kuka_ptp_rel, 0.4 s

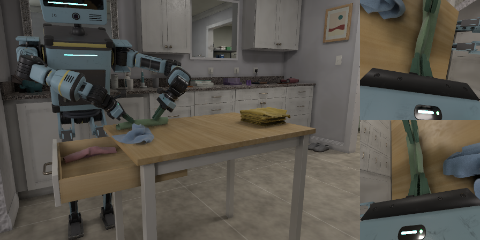R joints 104 1 -108 64 141 -39 128, 487 168 805, -22 74 -63, 94 1 -33, 3. L joints 94 54 -84 79 117 -80 112, 488 296 805, -28 -53 -80, -94 0 33, 5. Torso joints 405. Base. Camera 1630 -150 1017, -87 45 -18, 46 89 -1

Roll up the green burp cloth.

R: PTP_REL {A1 -3.93, A2 -1.33, A3 4.13, A4 -6.05, A5 -2.78, A6 -4.96, A7 -0.45}
R: GRIP(3.6)
L: PTP_REL {A1 -0.40, A2 -3.26, A3 -0.42, A4 -5.72, A5 0.63, A6 -2.13, A7 -1.56}
L: GRIP(4.0)
